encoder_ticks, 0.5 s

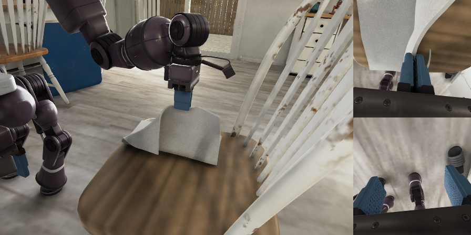R joints 43 41 -19 122 31 -100 44, 546 -220 533, 0 0 -100, 0 -100 0, 94. L joints 77 17 -6 87 17 -111 28, 776 113 602, 0 -6 -100, 5 -100 6, 3. Torso joints 19. Camera 932 -378 836, -29 83 -47, 94 35 5
2535,2518,1832,3434,2405,909,2553,94,2920,2236,1985,3036,2247,786,2365,3,19

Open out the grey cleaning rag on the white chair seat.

2535,2518,1832,3434,2405,908,2553,94,2850,2295,2036,3004,2288,873,2282,0,19
